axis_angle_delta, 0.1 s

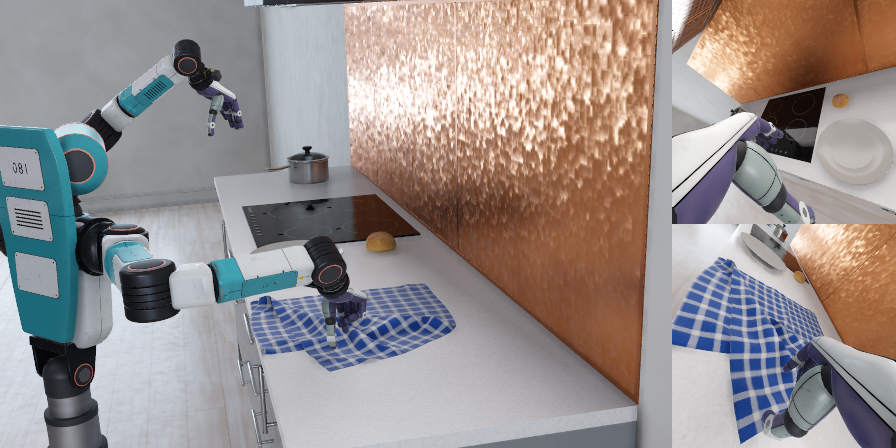R 206 -635 965, 0 0 -100, 97 25 0, 36, tips 15 10 122, 15 86 123, 7 36 87, -9 32 78, -18 32 70. L 560 -54 1314, 0 0 -100, -100 0 0, 93, tips 15 10 122, 21 -103 119, 4 -105 123, -13 -106 119, -28 -102 98. Camera -1073 -1524 1615, 79 55 -26, 56 -83 -5

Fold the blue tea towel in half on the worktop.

right position: -0.2 0.0 -0.3; rotation: 0.33 -0.80 0.51 0.5; gripper: 3.5; thumb: 0.0 0.0 0.0; index: 0.0 -0.1 0.0; middle: -0.1 0.0 0.0; ring: 0.0 0.0 0.0; little: 0.0 0.0 0.1
left position: 0.0 0.0 0.0
